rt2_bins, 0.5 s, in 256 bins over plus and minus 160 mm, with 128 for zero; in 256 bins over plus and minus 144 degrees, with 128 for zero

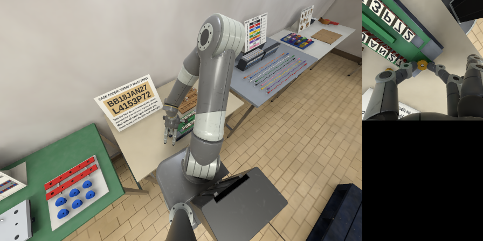R 392 -39 72, 0 0 -100, -73 69 0, 22, tips 0 -25 175, 30 112 168, 0 21 177, -30 114 166. Base. Camera 0 122 872, 46 -26 -85, -50 -87 0

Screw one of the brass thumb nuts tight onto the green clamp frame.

0 128 128 128 128 128 74 243 128 129 128 128 122 132 128 129 129 128 119 133 128 128 128
